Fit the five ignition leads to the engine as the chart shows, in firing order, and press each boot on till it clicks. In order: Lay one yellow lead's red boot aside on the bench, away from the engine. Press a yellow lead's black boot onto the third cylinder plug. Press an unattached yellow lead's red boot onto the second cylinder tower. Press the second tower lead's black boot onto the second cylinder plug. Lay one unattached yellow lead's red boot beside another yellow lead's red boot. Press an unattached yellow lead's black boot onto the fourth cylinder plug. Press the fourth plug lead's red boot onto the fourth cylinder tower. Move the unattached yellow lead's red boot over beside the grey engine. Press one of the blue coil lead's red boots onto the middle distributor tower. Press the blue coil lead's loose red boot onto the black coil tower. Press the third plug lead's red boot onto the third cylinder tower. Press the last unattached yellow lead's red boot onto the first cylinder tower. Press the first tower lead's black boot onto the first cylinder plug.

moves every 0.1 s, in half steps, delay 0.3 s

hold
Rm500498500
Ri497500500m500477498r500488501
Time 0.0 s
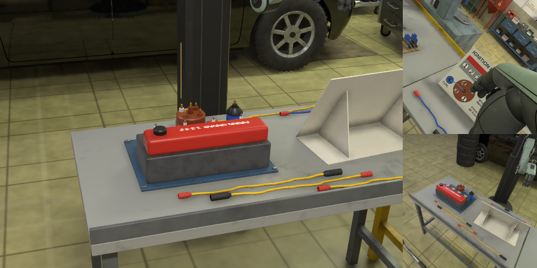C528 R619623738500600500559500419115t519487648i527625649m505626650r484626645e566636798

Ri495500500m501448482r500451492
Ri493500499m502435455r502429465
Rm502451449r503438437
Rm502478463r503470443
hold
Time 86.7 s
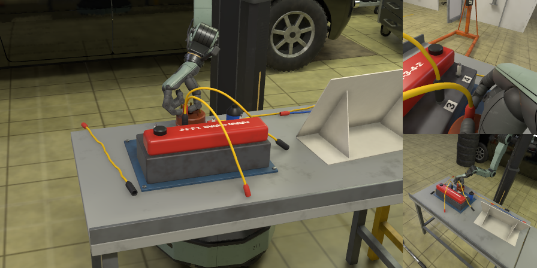C528 R492686630521590462407506463010t523534628i525573630m508554577r487552568e504664748

R490476522i499505501m500500507r500499507
R487478535i499505501m500500506r500499506
R481482549t499501500m500499505r500498505
R478488553t500501500m500499504
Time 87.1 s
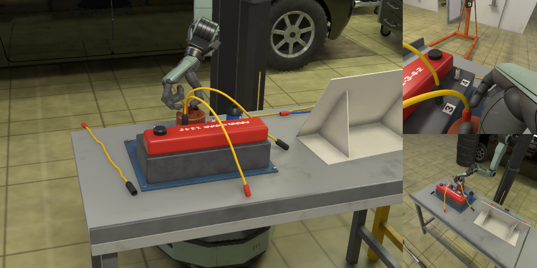C528 R491681632521590462407505463018t523529629i524578630m508554583r487550573e504664747

R484492534t500501500
R496498511
hold
hold
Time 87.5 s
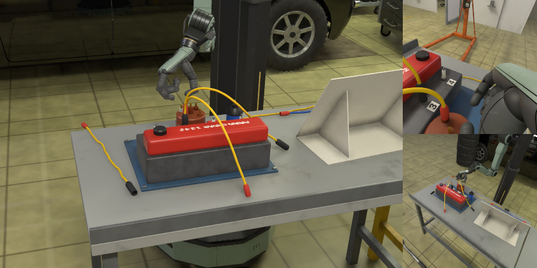C528 R487678642520590462407505463018t522530629i523582631m508552589r487548579e504664755

hold
R500488500e500490498
R500472500e500474498
R500460500e500462498
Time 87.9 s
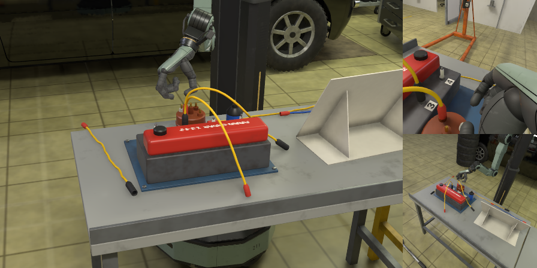C528 R487678642520590462407505463018t522530629i523582631m508552589r487548579e504664756

R500456500e500460498
R500456500e500460498
R500466500e500460502
R500484500e501474504
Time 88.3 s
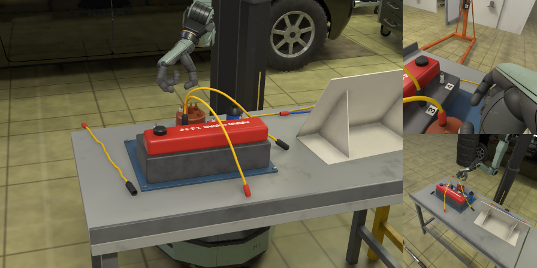C528 R487671642520590462407505463018t522530629i523582631m508552589r487548579e504660756

hold
hold
hold
hold
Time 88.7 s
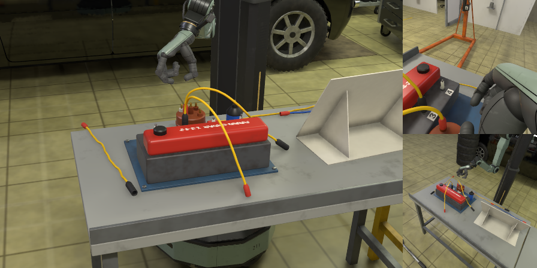C528 R487665642520590462407506463018t522530629i523582631m508552589r487548579e504652756

R520502498499506496500
R542504496500510492500
R560504492500512490500
R572504492500516488500
R589508494501520484500
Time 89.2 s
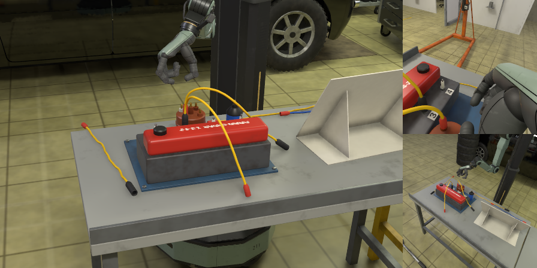C528 R489666642521590461407507465018t522530629i523582631m508552589r487548579e504652756

R603510494500522482500
R613508492500524482500
R617508493501524484500
R617512495499524486500
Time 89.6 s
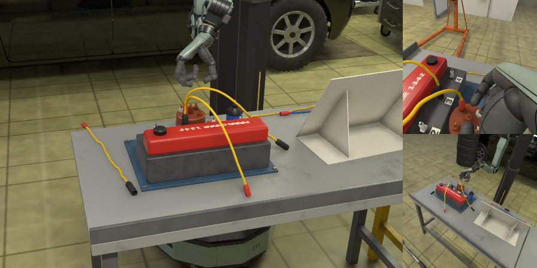C528 R505667641524588458404515477018t522530629i523582631m508552589r487548579e505652751

R618518497499524486500
R611528502501524485500
R601538506501526485500
R592554512502526487500
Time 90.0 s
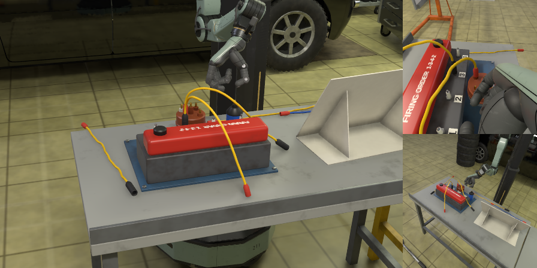C528 R530669639525584452404526495018t522530629i523582631m508552589r487548579e512650742

R585566518504526489500
R564568522504524491500
R541562522505522493500
R522552518505516493500
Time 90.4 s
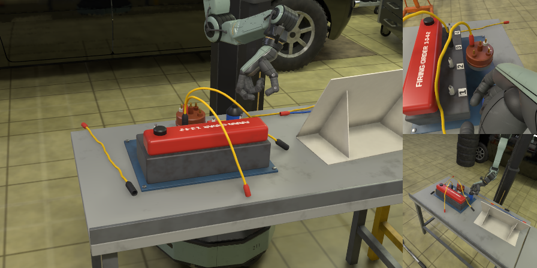C528 R553677640522582447407535515018t522530629i523582631m508552589r487548579e522647735

R507540513505510495500
R502522508504506497500
R500506502
R500500500
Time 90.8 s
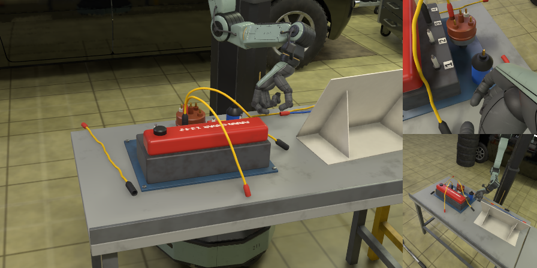C528 R563691644517582445413539531018t522530629i523582631m508552590r487548579e527646733

hold
R500502498502500498500
R499510484513500491500
R498518472524500485500
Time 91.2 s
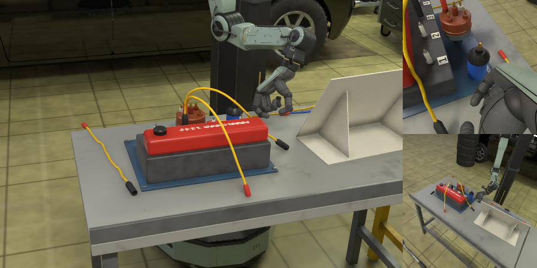C528 R563694645516582446414539534018t522530629i523582631m508552590r487548579e527646733

R500518467529498480500
R502518469531498480500
R502516469531500480500
R500516469528500478500
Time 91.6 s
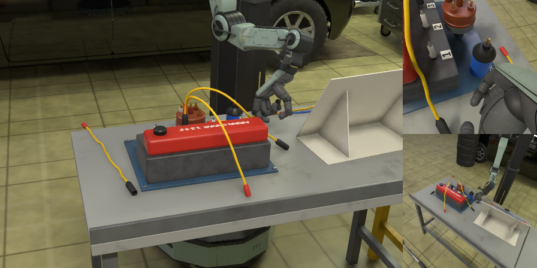C528 R564697641523587456418542539018t522530629i523582631m508552590r487548579e527644728

R498520470528498478500
R498526470527498480500
R501532473516500487500
R506538480507500495500
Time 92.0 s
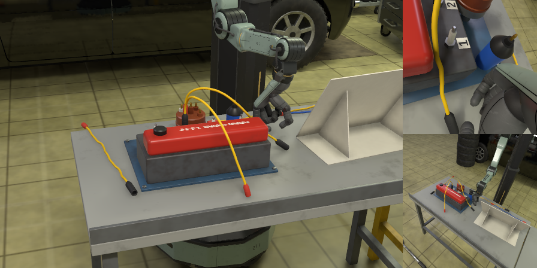C528 R565701635538589476425545548018t522530629i523582631m508552590r487548579e528639715

R505536487
R502528489
R499514494
R498504498i499500499
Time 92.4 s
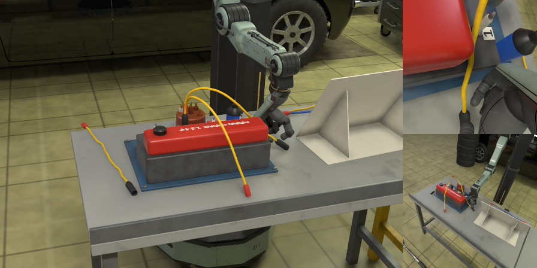C528 R566709631545588486428545553018t522530629i523582631m508552590r487548579e529632704

hold
hold
R498502500t500501500i500499500
R498502502t500503499i500497499m500500498r500500499
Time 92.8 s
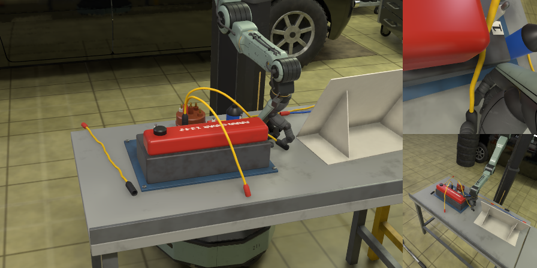C528 R567711629544588485428545553018t522530629i523582630m508552589r487548579e530630702

Rt501506499i501495499m500500496r500500496
Rt501507498i501493498
Rm500500496r500500496
Rt500505499i501496499m500500496r500500497
Rt500504499i501497499m500500496r500500497
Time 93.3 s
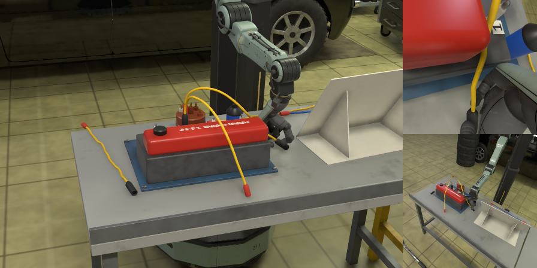C528 R567712630545588485428545553014t522533628i523580629m508552588r487548578e530630702

Ri501497500m500500496r500501497
Rt500503499i500497500m500500496r500501497
Rt500504500i500496500r500501497
Ri500496499m500500497r500501497
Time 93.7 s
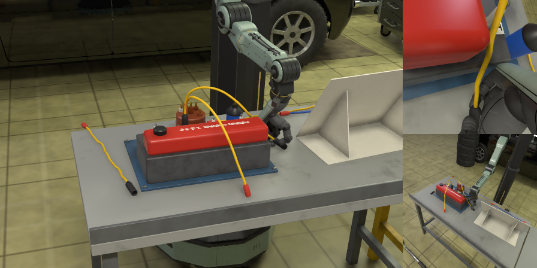C528 R567712630545588485428545553005t523539627i524574628m508552582r487548573e530630702

Rt500505499i500495499m500501497r500501497
Rt500506499i501495499
Rm500501498r500502499
Rt500505499i500496499r500501499
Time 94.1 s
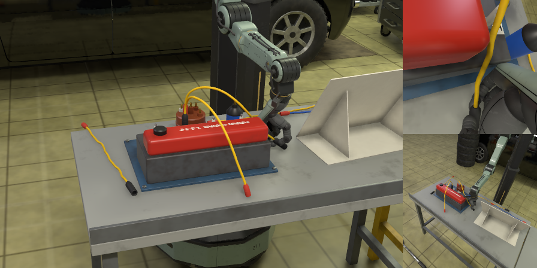C528 R567712630545588485428545553003t523540627i524572629m508552578r487550570e530630702

Rt500501499i500499499m500500501r500500501
Rt500499500i500500499r500499501
Rt500499500i500501500
Rt500499500i500501500
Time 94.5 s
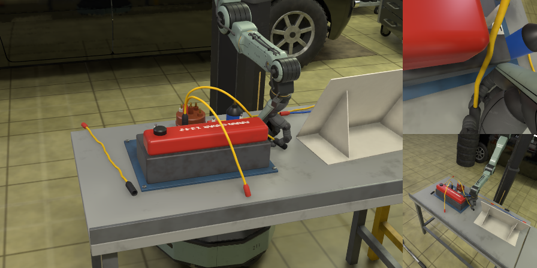C528 R567712630545588485428545553003t523541628i524572629m508554576r487552568e530630702

Rt500499500i500501500
Rt500496501i499503500
Rt500495500i499505500
Rt500496500i499505500
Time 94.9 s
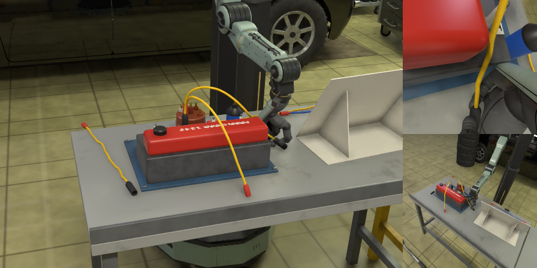C528 R567712630545588485428545553005t522539628i524573629m508554577r487551569e530630702

Ri499504499
Ri500502500
R504498501i500501500
R508498500
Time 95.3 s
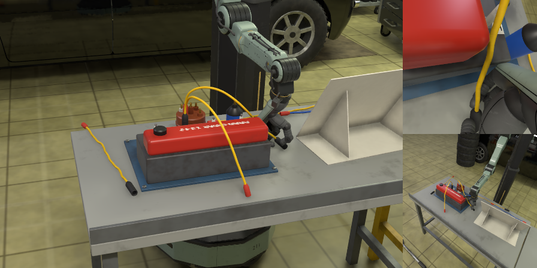C528 R567712630545588485428545553012t522535628i523578629m508554577r487551569e530630702

Ri500499500m500499503r500499503
Ri500499501m500499507r500499506
Rt500499501i500500501m500499509r500499507
Rm500500507r500499507
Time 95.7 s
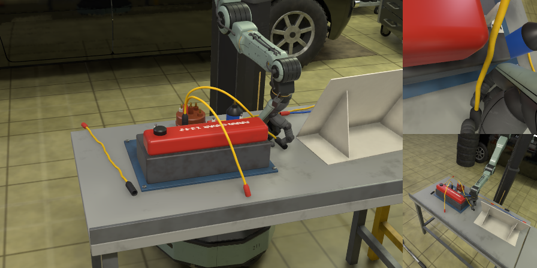C528 R567712630545588485428546553013t522534628i523580629m508554577r487551569e531630702

R500498502t500497501i500502501m500500506r500499505
R500492508
R498488513r500500502
R498492511r500500501
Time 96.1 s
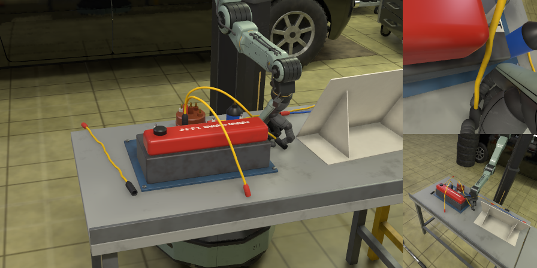C528 R568712630545588485428546553013t522534628i523579630m508552586r487549576e531630702

hold
hold
hold
hold
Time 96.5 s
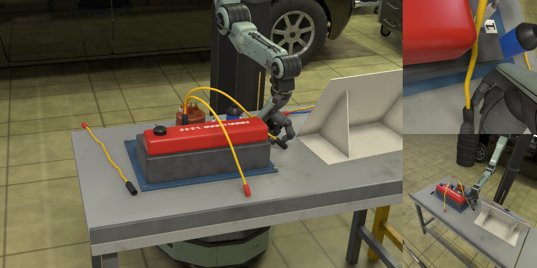C528 R568710632545588485428546552016t522531629i523581631m508552589r487549579e530632704

R495502497
R493506493
hold
hold
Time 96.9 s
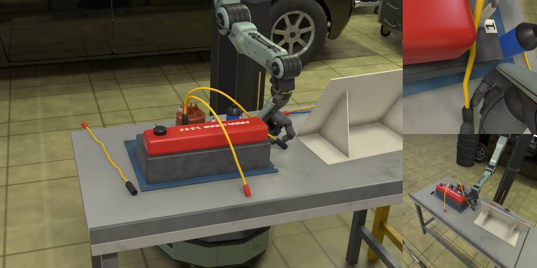C528 R568710632545588485428546552016t522531629i523581631m508552589r487549579e530632704

R500500500
hold
hold
hold
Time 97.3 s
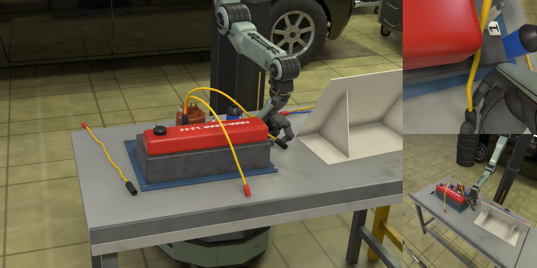C528 R567711631545588485428546553016t522531629i523581631m508552589r487549579e530631703

R500498502t500502500i500498500
Rt500505500i500495500
hold
Ri501495500
Rt500502500i501495500
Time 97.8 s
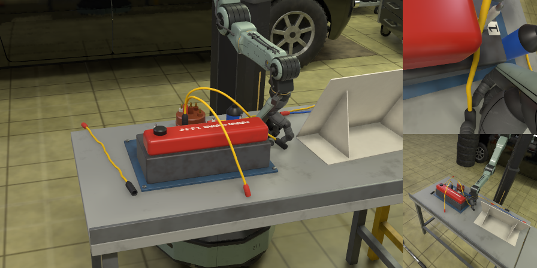C528 R567710631545588485428546552015t522532629i523580631m508552589r487549579e530631704

Ri501495500
Rt500497500i500495500
Ri500495500
Rt500501499i500499499
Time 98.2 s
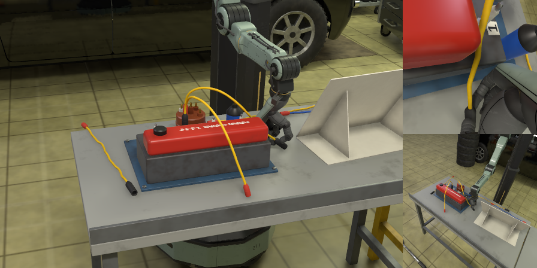C528 R567710631545588485428546552007t522536629i524574631m508552589r487549579e530631704

Rt501507498i501497498m500500498r500500498
Rt501510496i501495496m500500496r500500496
Rt501509497i501493496
Rt500508497i501492496m500500496r500500496
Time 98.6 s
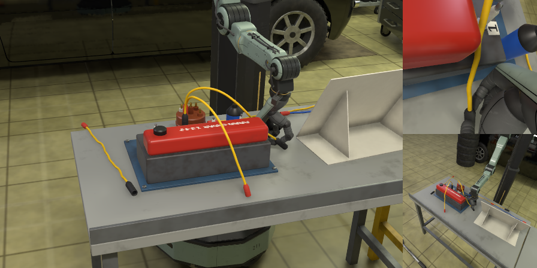C528 R567710631545588485428546552007t522535629i524570631m508552589r487549579e530631704

Rm500500496r500500497
Rm500500496r500500497
Ri502491496m500500496r500501497
hold
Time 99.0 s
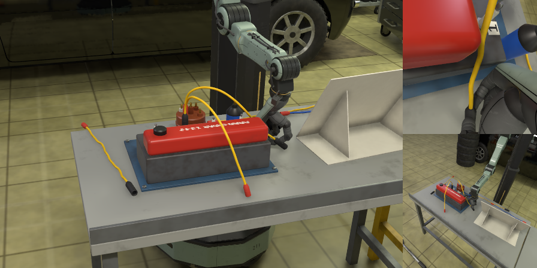C528 R567710631545588485428546552005t522538628i524570630m508552584r487549575e530631704

R500496500t501509497i502490495m500500496r500501497
R506478501495498503500t501511495i502488493r500501497
R509458502489496506500t501512495m500501497
R502440502483494507500t501513495i502486493r500501498
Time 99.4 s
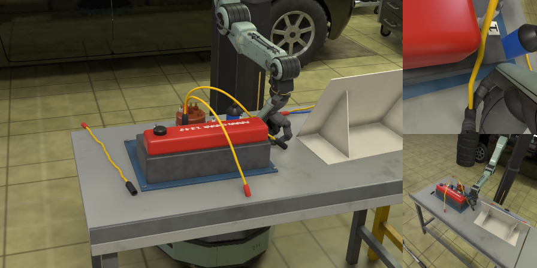C528 R567710631545588485428546552004t522538628i525570631m508552580r487550571e530631704

R492430500477490509500r500501498
R485428497473486509500
R482430491469484510500
R478432490470482512500
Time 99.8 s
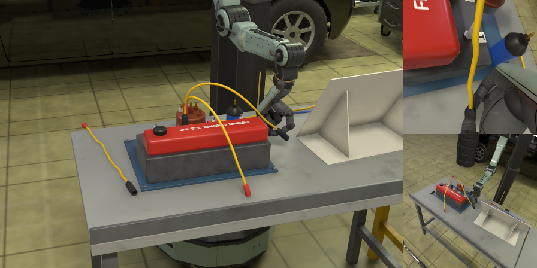C528 R567700631542588478424547545005t522538628i524570631m508553576r487551568e530634708

R470432492471482516500
R462434493473482520500
R453436491476482523500
R442440487481484528500
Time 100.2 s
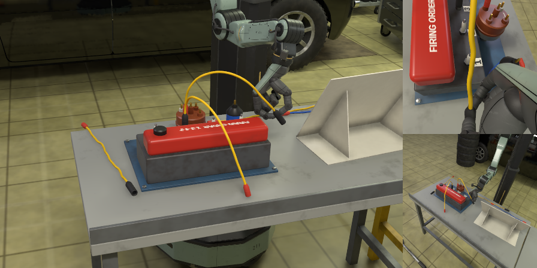C528 R562684628538585464415548524005t522538628i524570631m508553576r487551567e527640717

R433444483484486532500
R421450481488488531500
R410456479492488530500
R400472477491490528500
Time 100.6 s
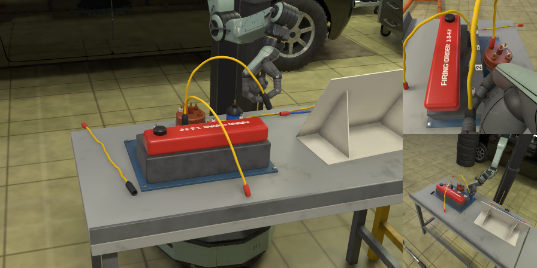C528 R551670626528585455406533505005t522538628i524570631m508553576r487551567e525643723

R397490476489492525500
R406512480490492520500
R422532485491492518500
R443542489493494514500
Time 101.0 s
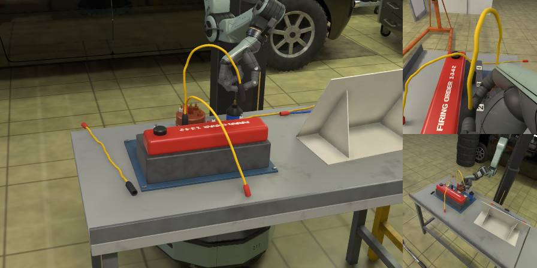C528 R530662621514586451401513495005t522538628i524570631m508553576r487551567e520645725

R466544493493496507500
R483530497495498505500
R494512499
hold
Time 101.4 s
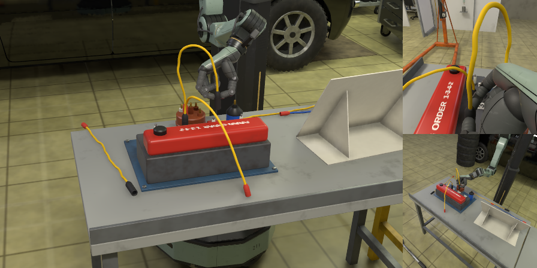C528 R515669618507585447401502489005t522538628i524570631m508553576r487551567e514648732

hold
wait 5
R500502502
R498506502498500502500
R498510502499500504500
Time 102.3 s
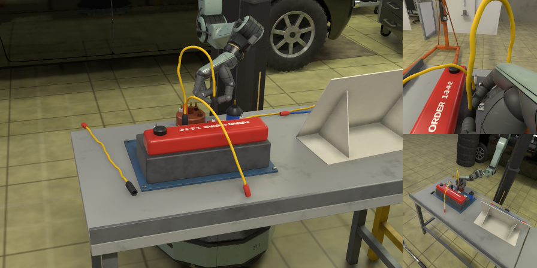C528 R513672617506584446401500489005t522538628i524570631m508553576r487551567e513648734

R498510502
R498510502
R498512500
R498514500
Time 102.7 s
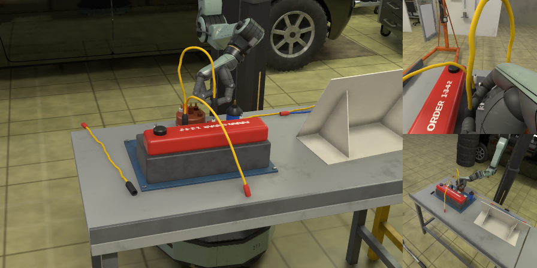C528 R513673618505584445401498488005t522538628i524570631m508553576r487551567e513649735

R498512502
R498510502
R498512500
R498514500
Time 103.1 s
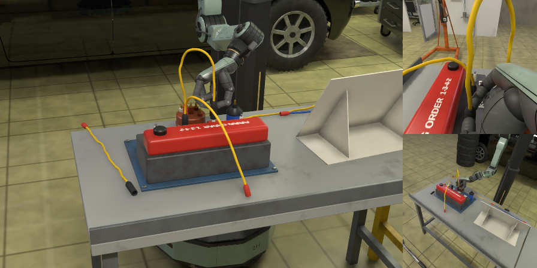C528 R513676618504584445401498489005t522538628i524570631m508553576r487551567e512649735

R498514502
R498512502
hold
hold
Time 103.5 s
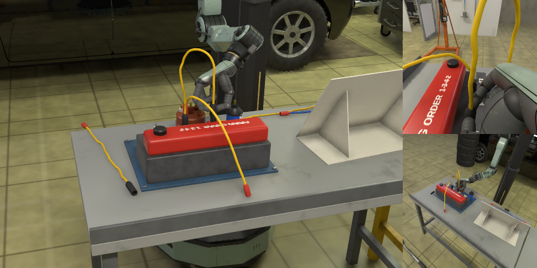C528 R513679618505584445401498489005t522538628i524570631m508553576r487551567e512649736

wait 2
Rt502514495i503485491m500501499
R500502498498500502500t502515494i503485490
R499504496
R499508496i503485490
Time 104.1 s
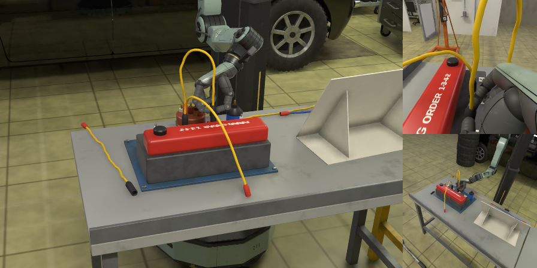C528 R513680618505584445401498489005t522538628i524570631m508553576r487551567e512649736

R499512496
R500516498
R500514498
R500514498
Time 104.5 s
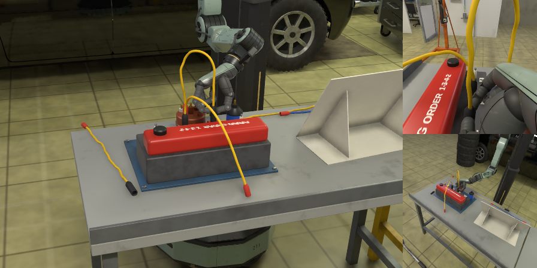C528 R513680618504583445401497489005t523537628i524569631m508554575r487551567e512649736

R500516498
R499520496
R497522496
R498526498
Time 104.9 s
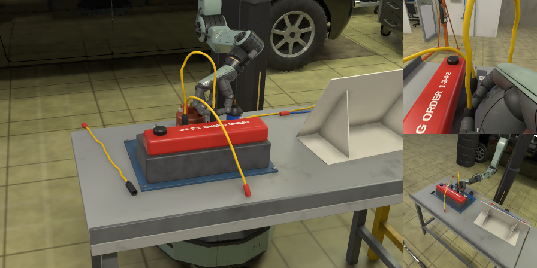C528 R513682618504583444401497489005t524537628i524569630m508554575r487551567e512649736

R497524496
R497522496
R495528497t500516493i503486493
R495530497
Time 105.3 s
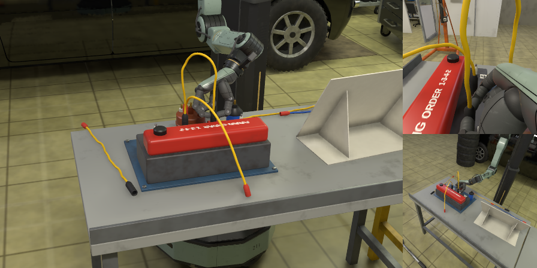C528 R513684617504583444401497489005t524537628i525569630m508554575r487551567e512649737

R499502496500500500500
R499498494502500500500
hold
hold
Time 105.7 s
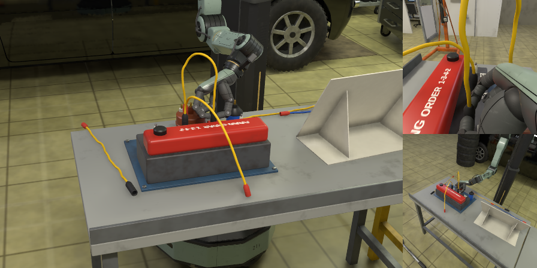C528 R513685618504583444401497488005t526537627i528569629m508554575r487551567e512649737

hold
hold
R500502498
hold
